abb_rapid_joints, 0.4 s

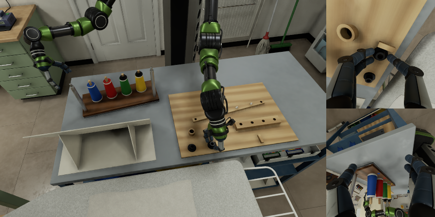R joints 24 48 56 42 -83 151, 715 -377 95, -11 40 -91, -96 -28 -1, 110, tips 0 -65 146, 12 62 147, -12 63 147. L joints 17 47 49 -22 -62 -145, 748 466 30, 0 0 -100, 66 75 0, 28, tips 0 23 145, 12 -22 147, -12 -22 146. Torso joints 597. Base. Camera 1182 448 813, -54 -27 -80, -40 92 -4
T_ROB_R: MoveAbsJ [24.4,47.8,55.9,42.0,-83.5,151.4], vmax, fine, tool0;
T_ROB_R: g_MoveTo 110.1;
T_ROB_R: Set_thumb [0.0,-64.6,146.0];
T_ROB_R: Set_index [11.5,62.3,147.1];
T_ROB_R: Set_middle [-11.5,62.9,146.8];
T_ROB_L: MoveAbsJ [17.4,47.4,49.4,-21.8,-62.5,-144.6], vmax, fine, tool0;
T_ROB_L: g_MoveTo 28.0;
T_ROB_L: Set_thumb [0.0,23.3,145.2];
T_ROB_L: Set_index [11.5,-21.7,146.6];
T_ROB_L: Set_middle [-11.5,-21.9,146.4];
Set_torso [597.5];
Set_base [0.0,0.0,0.0];

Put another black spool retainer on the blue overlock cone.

T_ROB_R: g_MoveTo 110.3;
T_ROB_R: Set_thumb [0.0,-64.6,146.1];
T_ROB_R: Set_index [11.5,62.7,147.0];
T_ROB_R: Set_middle [-11.5,63.3,146.7];
T_ROB_L: g_MoveTo 15.5;
T_ROB_L: Set_thumb [0.0,15.7,145.2];
T_ROB_L: Set_index [11.5,-14.9,146.7];
T_ROB_L: Set_middle [-11.5,-15.5,146.4];
Set_base [0.0,0.1,0.0];
